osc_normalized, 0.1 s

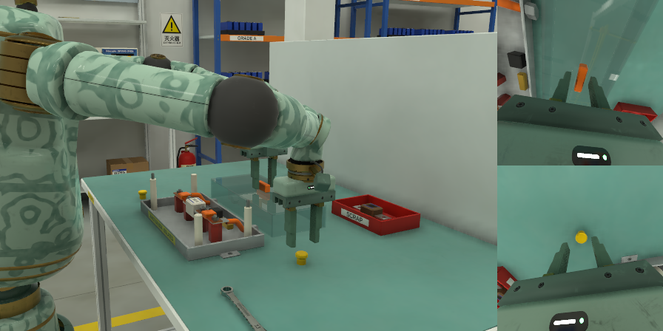R 517 -285 51, 0 0 -100, -100 1 0, 42. L 602 22 76, 0 0 -100, 100 0 0, 34. Base. Camera 25 -1007 392, 45 87 -22, 89 -46 0

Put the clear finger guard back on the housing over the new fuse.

[0.000, 0.000, 0.000, 0.000, 0.000, 0.000, 0.23, 0.001, 0.001, -0.006, 0.000, 0.000, 0.000, 0.38, 0.000, 0.000, 0.000]
